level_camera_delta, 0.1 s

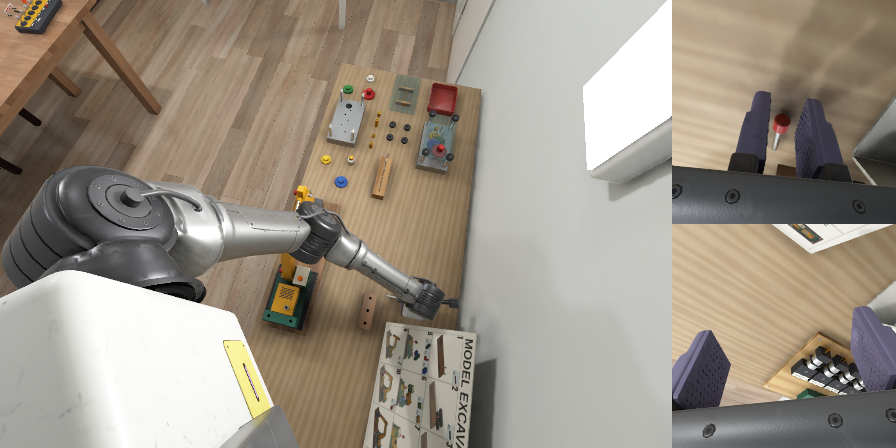R 30 727 -314, -1 100 -2, 50 -1 -86, 94. L 213 906 111, 1 99 13, -24 12 -96, 23. Base. Head 61 69. Camera 937, 0 93 36, 100 0 0

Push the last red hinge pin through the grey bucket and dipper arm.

R500500500500500500500 L495512502500500500500 B500500500 E499500
